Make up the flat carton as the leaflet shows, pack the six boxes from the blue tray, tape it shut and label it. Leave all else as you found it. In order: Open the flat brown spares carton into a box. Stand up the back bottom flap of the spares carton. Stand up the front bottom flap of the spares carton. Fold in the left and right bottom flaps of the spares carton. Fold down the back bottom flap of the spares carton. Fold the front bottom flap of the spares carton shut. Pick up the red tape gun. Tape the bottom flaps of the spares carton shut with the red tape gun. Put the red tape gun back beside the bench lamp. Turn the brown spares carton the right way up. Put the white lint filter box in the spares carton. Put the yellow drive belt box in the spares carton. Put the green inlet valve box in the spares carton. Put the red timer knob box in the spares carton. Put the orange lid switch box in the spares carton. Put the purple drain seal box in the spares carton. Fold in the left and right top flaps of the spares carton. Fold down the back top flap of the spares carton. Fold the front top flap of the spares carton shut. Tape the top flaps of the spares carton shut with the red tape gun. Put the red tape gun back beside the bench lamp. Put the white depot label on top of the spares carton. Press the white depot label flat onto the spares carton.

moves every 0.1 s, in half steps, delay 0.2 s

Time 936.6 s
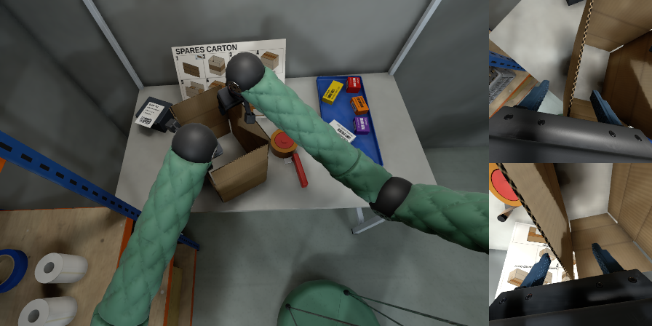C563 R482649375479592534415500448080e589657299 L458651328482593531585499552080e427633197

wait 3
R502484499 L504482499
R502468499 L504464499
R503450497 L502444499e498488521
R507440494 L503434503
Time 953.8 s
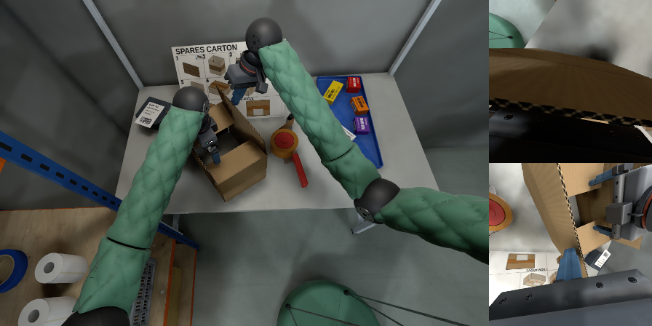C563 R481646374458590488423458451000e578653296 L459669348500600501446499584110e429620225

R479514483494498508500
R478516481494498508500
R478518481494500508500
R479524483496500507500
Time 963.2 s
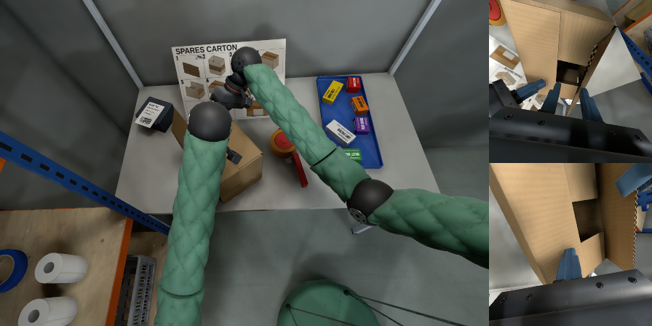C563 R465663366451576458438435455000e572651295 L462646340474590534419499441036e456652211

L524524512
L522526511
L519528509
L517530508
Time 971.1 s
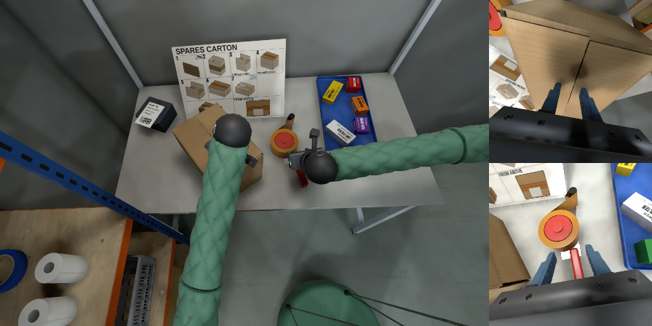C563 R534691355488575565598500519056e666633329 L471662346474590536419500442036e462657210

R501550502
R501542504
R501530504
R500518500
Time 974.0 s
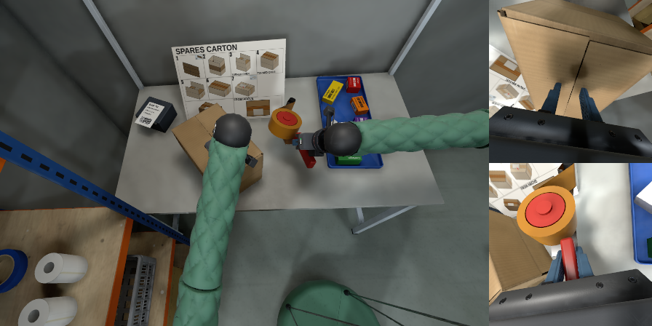C563 R532673357465582545594531517022e678624331 L471662346474590536419500442036e462657210

R475422515474504518500
R473422516474504520500
R475422515476506519500
R477422515476506517500
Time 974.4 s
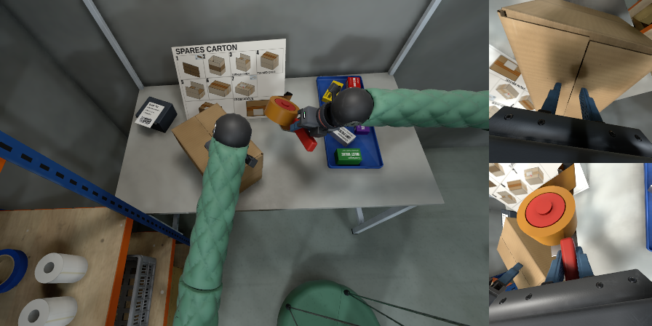C563 R528657360454584529588546506022e679618335 L471662346474590536419500442036e462657210

R473420516476504517500
R469422517476504519500
R466424518476506519500e470504511
R458430520473508514500
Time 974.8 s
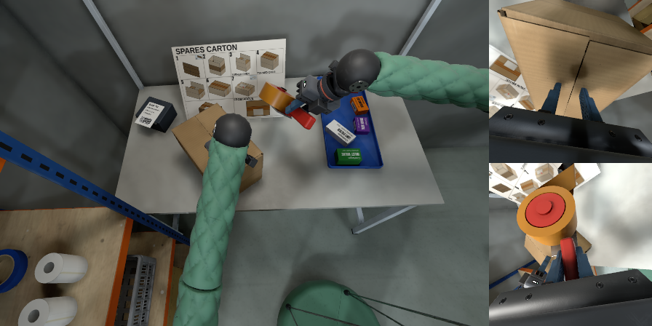C563 R522641364444582513582557492022e677614339 L471662346474590536419500442036e462657210

R451432524471510508500
R443438526472512506500
R439444526474512505500
R434446523472512506500
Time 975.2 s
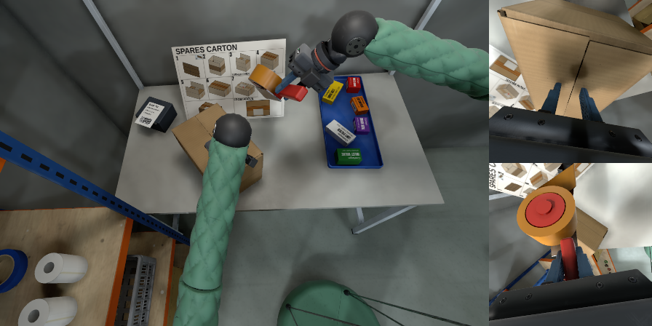C563 R514627369437578499576560474022e668614343 L471662346474590536419500442036e462657210

R436444522475512507500
R434440525475512507500 L499518496498500499500
R434442525472510506500
R431448521472510504500
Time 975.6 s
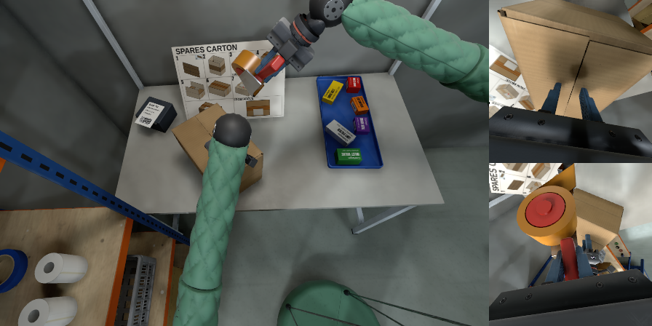C563 R500616375435575487571554455022e651614347 L471662346474590536419500442036e462657210

R429460520476510503500
R425476521479510498500
R423488522479508491500
R418496519481506491500
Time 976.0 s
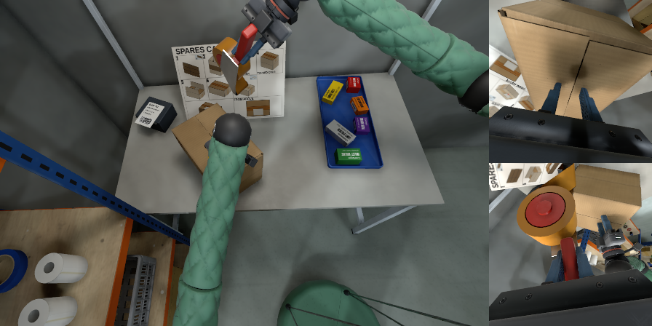C563 R483605380432569476566542438022e629611351 L471662346474590535419500442036e462657210

R417500517483506490500
R415502515481506491500
R419500514483506490500
R421500516483506490500
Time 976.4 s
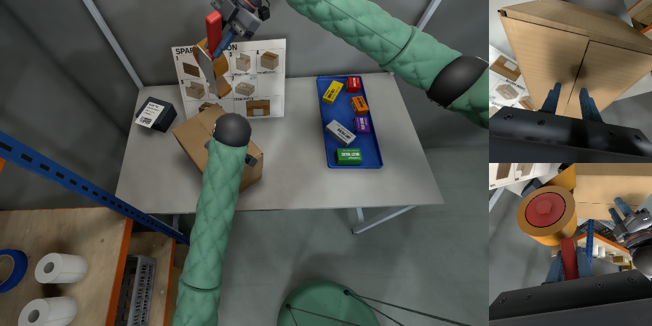C563 R467606384436570468566528430022e612607352 L471662346474590535419500442036e462657210

R422500518481506491500
R420500518481506491500
R419500516482506488500
R429500514483506490500
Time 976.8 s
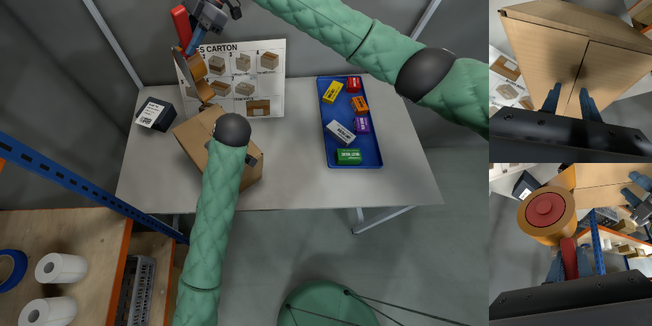C563 R450607389440569459564511424022e590600350 L471662346474590535419500442036e462657210

R443500510486506494500
R460498507490504494500 L501518496
R476494505495502497500
R490494503
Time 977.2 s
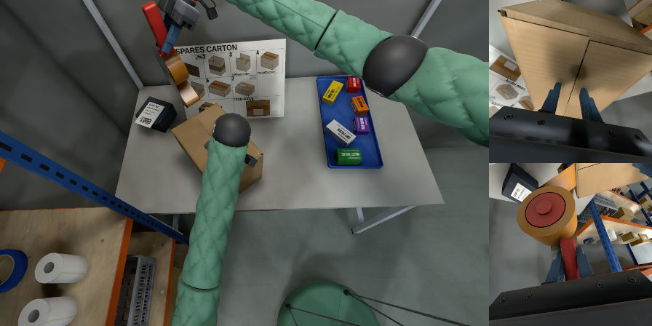C563 R432608392444567451561494421022e566587345 L471662346475590535419500442036e462657210

R502494499500502500500
hold
hold
R504504499
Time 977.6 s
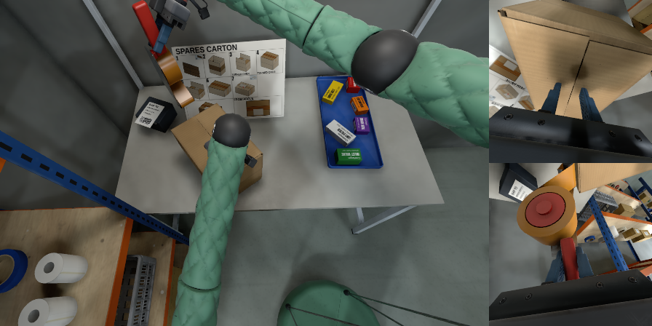C563 R430608392445567451561492421022e563585344 L471662346474590535419500442036e462657210

R503516497498500501500
R503528497
R505536496499500498500
R506542498
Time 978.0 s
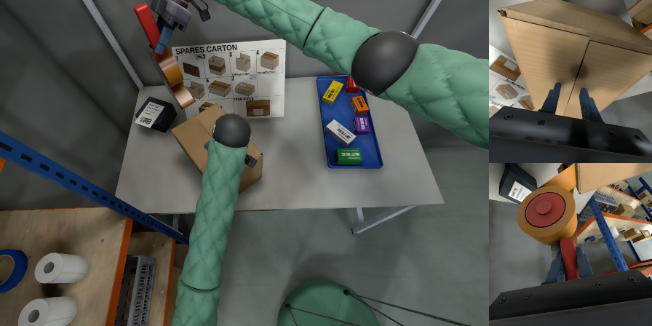C563 R430611392445567450560491421022e563586344 L471662346474590535419500442036e462657210

R504544499
R505544495498500501500e467486484
R508542492
R510536493
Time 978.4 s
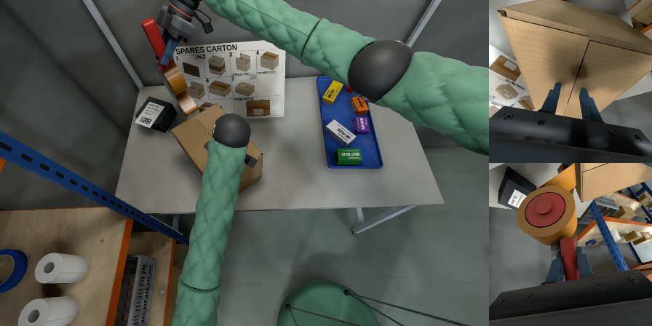C563 R430622392445567450561490421022e562589341 L471662346474590535419500442036e462657210

R510530491
R508518492
R507512494
R506502492
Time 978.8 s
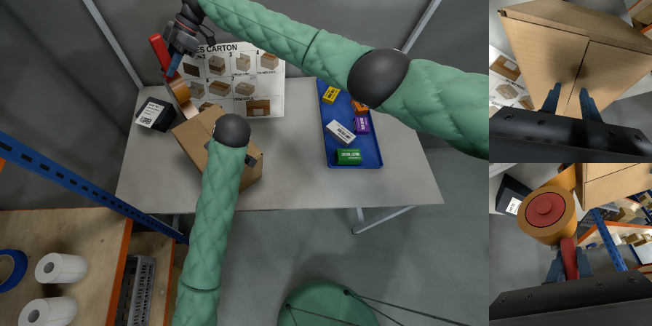C563 R431630391446567449560490421022e564594340 L471662346474590535419500442036e462657210

R509496489
R512492490
R512492490
R512494490
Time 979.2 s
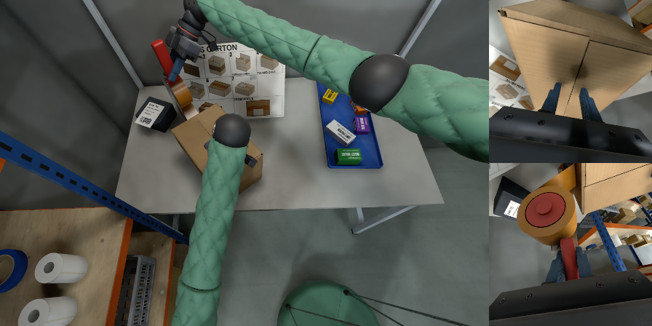C563 R432632390445567450560490421022e565596341 L471662346474590535419500442036e462657210

R511496489
hold
hold
R505496495492498494500
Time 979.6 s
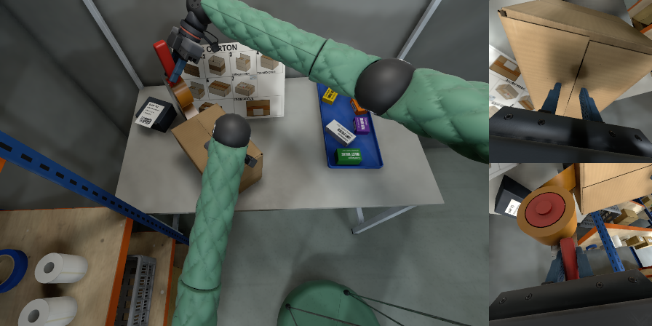C563 R433631389444567452560493420022e569599341 L471662346474590535419500442036e462657210

hold
R507496494
R507494494
R505488495495500495500
